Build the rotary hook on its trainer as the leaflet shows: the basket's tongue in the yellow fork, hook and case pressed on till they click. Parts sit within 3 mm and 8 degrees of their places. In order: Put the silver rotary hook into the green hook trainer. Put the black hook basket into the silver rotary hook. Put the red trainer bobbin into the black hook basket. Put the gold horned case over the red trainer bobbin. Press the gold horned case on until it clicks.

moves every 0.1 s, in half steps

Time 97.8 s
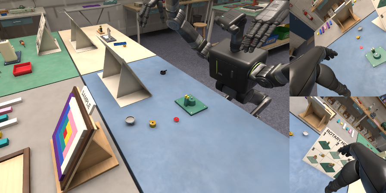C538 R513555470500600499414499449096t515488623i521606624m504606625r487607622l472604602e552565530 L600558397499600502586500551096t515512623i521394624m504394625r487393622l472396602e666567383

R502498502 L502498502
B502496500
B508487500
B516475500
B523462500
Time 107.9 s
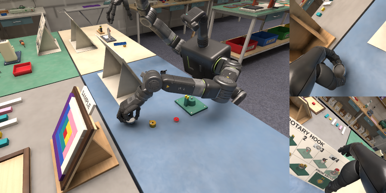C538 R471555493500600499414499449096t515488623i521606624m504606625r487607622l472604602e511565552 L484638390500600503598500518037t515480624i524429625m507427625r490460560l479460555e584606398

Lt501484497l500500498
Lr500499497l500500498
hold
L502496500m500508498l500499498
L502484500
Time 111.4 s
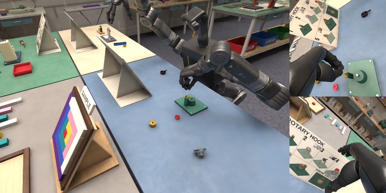C538 R471555492500600499414499449096t515488623i521606624m504606625r487607622l472604602e511565552 L554614415502600502580500441000t515457624i524449625m506448625r490460565l478461559e634607386

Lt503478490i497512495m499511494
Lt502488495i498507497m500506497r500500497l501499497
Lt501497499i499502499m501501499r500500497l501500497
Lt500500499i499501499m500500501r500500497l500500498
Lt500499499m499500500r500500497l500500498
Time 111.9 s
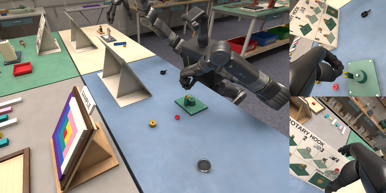C538 R471555492500600499414499449096t515488623i521606624m504606625r487607622l472604602e511565552 L554614415502600502580500441000t515457624i524449625m506449625r490460561l479460555e634607386

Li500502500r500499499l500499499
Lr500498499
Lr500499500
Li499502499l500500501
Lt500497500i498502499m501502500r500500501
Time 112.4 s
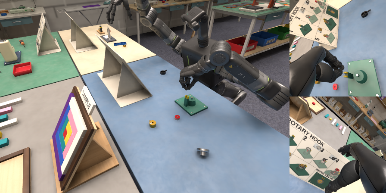C538 R471555492500600499414499449096t515488623i521606624m504606625r487607622l472604602e511565552 L554614415502600502580500441000t515457623i524450626m505449625r490459560l479460554e634607386

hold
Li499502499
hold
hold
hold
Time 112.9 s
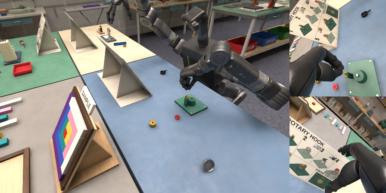C538 R471555492500600499414499449096t515488623i521606624m504606625r487607622l472604602e511565552 L554614415502600502580500441000t515457624i524449625m507449626r490459560l478460555e634607386

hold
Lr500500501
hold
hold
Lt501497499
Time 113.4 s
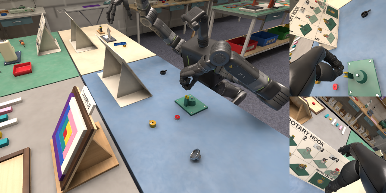C538 R471555492500600499414499449096t515488623i521606624m504606625r487607622l472604602e511565552 L554614415502600502580500441000t515457624i524449625m507449626r490459561l478460555e634607386

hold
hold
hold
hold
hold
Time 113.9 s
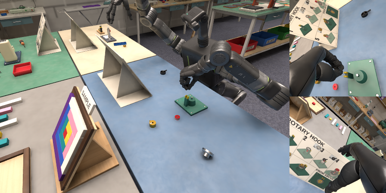C538 R471555492500600499414499449096t515488623i521606624m504606625r487607622l472604602e511565552 L554614415502600502580500441000t515457624i524449626m507449626r490459561l478460555e634607386

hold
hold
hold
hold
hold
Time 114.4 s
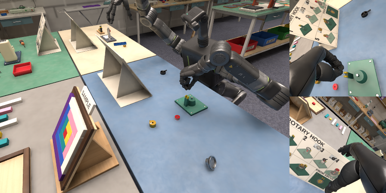C538 R471555492500600499414499449096t515488623i521606624m504606625r487607622l472604602e511565552 L554614415502600502580500441000t515457624i524449626m507449626r490459561l478460555e634607386

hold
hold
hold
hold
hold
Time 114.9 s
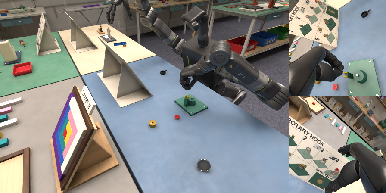C538 R471555492500600499414499449096t515488623i521606624m504606625r487607622l472604602e511565552 L554614415502600502580500441000t515457624i524449626m507449626r490459561l478460555e634607386

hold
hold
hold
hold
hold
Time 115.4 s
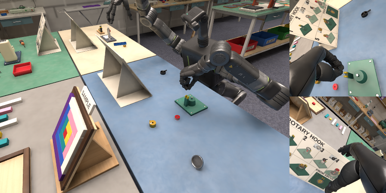C538 R471555492500600499414499449096t515488623i521606624m504606625r487607622l472604602e511565552 L554614415502600502580500441000t515457624i524449626m507449626r490459561l478460555e634607386

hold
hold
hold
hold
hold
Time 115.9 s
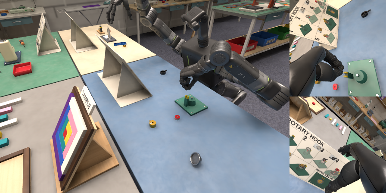C538 R471555492500600499414499449096t515488623i521606624m504606625r487607622l472604602e511565552 L554614415502600502580500441000t515457624i524449626m507449626r490459561l478460555e634607386

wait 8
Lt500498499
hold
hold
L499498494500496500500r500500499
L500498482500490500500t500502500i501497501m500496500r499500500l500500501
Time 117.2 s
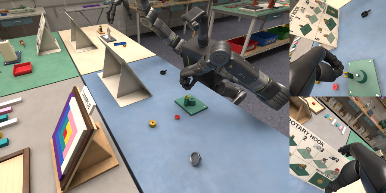C538 R471555492500600499414499449096t515488623i521606624m504606625r487607622l472604602e511565552 L553614415502600502581500441000t515458624i524449625m507449626r490459561l478460555e634607386

L498496467500482500500t500518501i502485502m500484501r500500502l501501502
L496494456500476500500t500531501i502471501m500472501r500502503l500501504
L495494442498470500500t500531500i501471500m500472500r500502503l501501503
L495496432498466500500t500519499i499479498m500481499r500500502l500500502
L495496424498462502500t500507499i498491498l500500501
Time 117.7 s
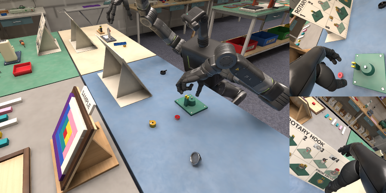C538 R471555492500600499414499449096t515488623i521606624m504606625r487607622l472604602e511565552 L552613402501600502591500459057t515490625i525418626m507418626r490461564l479461559e636608386

L495496424500462502500r500499501l500500501
L494496425500462500500r500500501
L492498427498462500500r500500501
L492498427498462500500
L494500425498462500500e500494500
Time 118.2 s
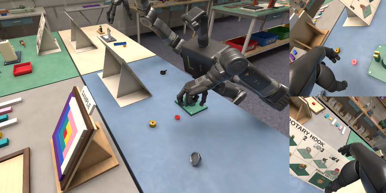C538 R471555492500600499414499449096t515488623i521606624m504606625r487607622l472604602e511565552 L550613383500600503600500491061t515492624i524415625m507415626r490460566l479461560e636608386

L496500426498462502500e500494500
L496500428498462502500e496496499
L496502428498462500500e490498498
L494502425500462500500e486494499
L494502425500462500500
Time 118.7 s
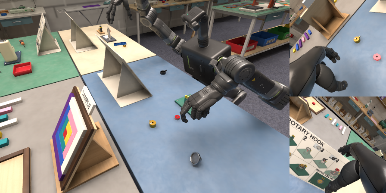C538 R471555492500600499414500449096t515488623i521606624m504606625r487607622l472604602e511565552 L548614364499600503597500523061t515492624i524415625m507415626r490460566l479461560e635606386

L494502429498462502500
L492502437498466500500
L492502447498472500500
L494500460498480500500
L500500471498484502500
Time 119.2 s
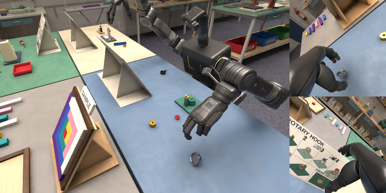C538 R471555492500600499414500449096t515488623i521606624m504606625r487607622l472604602e511565552 L546616349499600502588500548061t515491624i524415625m507415626r490460566l479461560e630605386

L500498488
hold
hold
hold
hold
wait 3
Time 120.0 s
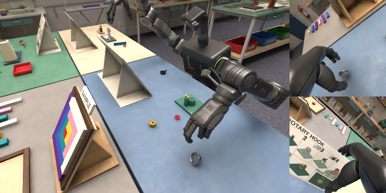C538 R471555492500600499414499449096t515488623i521606624m504606625r487607622l472604602e511565552 L546616347498600502586501551061t515491624i524415625m507415626r490460566l479461560e630605386

L502500500500504500500
L505502495500508500500
L508508489500514500500
L511512486500520500500
L514520482500526500500
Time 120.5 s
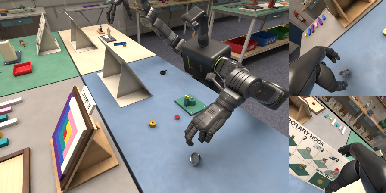C538 R471555492500600499414499449096t515488623i521606624m504606625r487607622l472604602e511565552 L548618344499600502591500541061t515491624i524415625m507415626r490460566l479461560e630606386

L516524479500530500500
L518526481500532500500
L517528485500534500500
L517530487498534500500
L514534491498532500500
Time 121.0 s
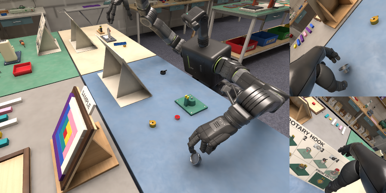C538 R471555492500600499414499449096t515488623i521606624m504606625r487607622l472604602e511565552 L552626339499600502599500514061t515491624i524415625m507415626r490460566l479461560e629609385

L511530494500520500500
L509526498
L506518501
L505512503e508500500
L505504503
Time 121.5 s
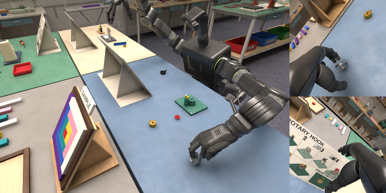C538 R471555492500600499414499449096t515488623i521606624m504606625r487607622l472604602e511565552 L554632339500600502600500508061t515491624i524415625m507415626r490460566l479461560e631612385

L507498504
L509496504
L511498504
L511498504
L511496504
